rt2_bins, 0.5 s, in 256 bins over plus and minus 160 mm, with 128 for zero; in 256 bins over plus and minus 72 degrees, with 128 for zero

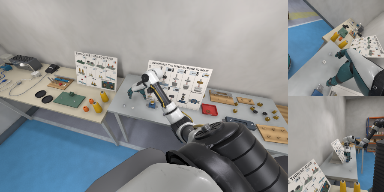R 482 -261 104, -1 0 -100, 64 77 0, 90, tips 15 -5 125, 24 98 126, 6 101 125, -10 40 66, -21 39 60. Base. Head -32 50. Camera 57 -46 688, 54 -34 -77, -53 -85 0

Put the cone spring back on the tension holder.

0 150 169 113 128 127 129 77 127 136 128 128 118 128 128 117 128 129 128 128 128 127 128 128 128 128 128 128
